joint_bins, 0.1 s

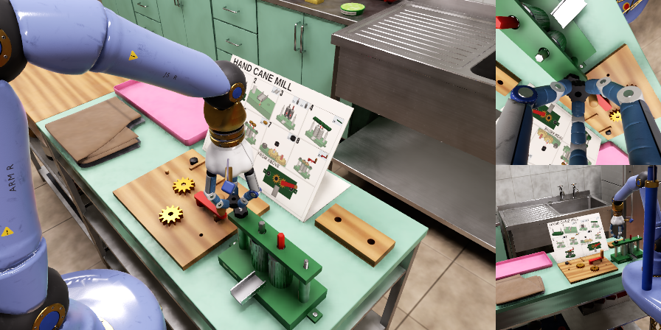R joints -20 11 -18 116 5 54 -110, 438 27 179, 0 1 -100, -33 94 1, 18, tips 0 -17 146, 15 9 145, -15 8 146. Torso joints 585. Base. Camera 116 -414 720, 49 59 -64, 74 -67 -5

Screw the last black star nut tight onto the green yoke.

138 129 125 124 128 132 109 7 128 128 128 128 128 128 128 128 128 128 128 128 128
